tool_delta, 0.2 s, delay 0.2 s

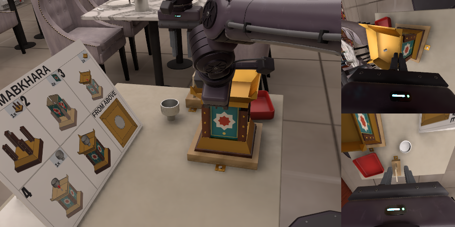R 8 334 858, 0 100 1, -96 -1 29, 33. L 90 359 630, 18 79 59, -23 61 -75, 2. Camera 1296, -4 53 85, 100 8 0

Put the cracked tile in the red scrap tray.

R500500500 L501493491501500500498
